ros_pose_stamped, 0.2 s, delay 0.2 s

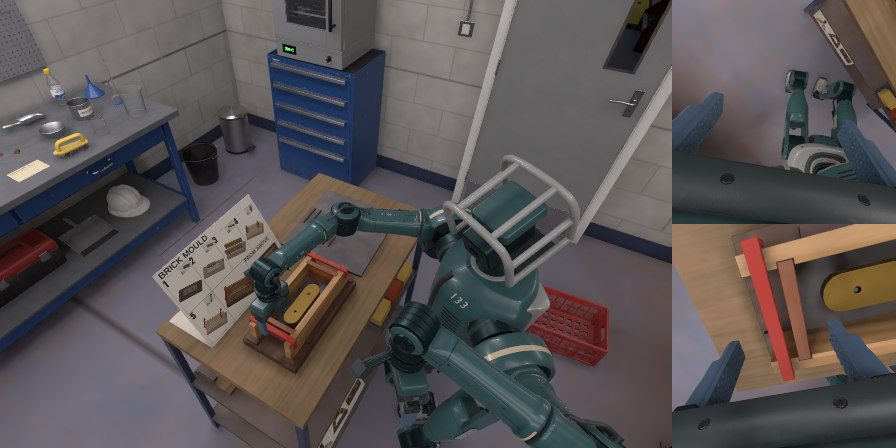R 582 -66 160, 0 0 -100, -60 -80 0, 80. L 320 267 403, 0 0 -100, 0 -100 0, 110. Base. Camera 474 570 1135, -8 -72 -69, -99 11 0
right_pose: {position: {x: 0.5816, y: -0.0659, z: 0.1604}, orientation: {x: -0.949, y: 0.315, z: 0.000, w: 0.002}}
right_gripper: {position: 0.0804}
left_pose: {position: {x: 0.3205, y: 0.2670, z: 0.4032}, orientation: {x: 1.000, y: 0.000, z: 0.000, w: 0.000}}
left_gripper: {position: 0.1100}
base: {forward: 0.0000, left: 0.0000, turn_left: 0.000}

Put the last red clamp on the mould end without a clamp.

right_pose: {position: {x: 0.5203, y: -0.1034, z: 0.2217}, orientation: {x: -0.949, y: 0.315, z: 0.000, w: 0.002}}
left_pose: {position: {x: 0.3203, y: 0.2665, z: 0.4034}, orientation: {x: 1.000, y: 0.000, z: 0.000, w: 0.000}}
base: {forward: 0.0000, left: -0.0001, turn_left: 0.000}
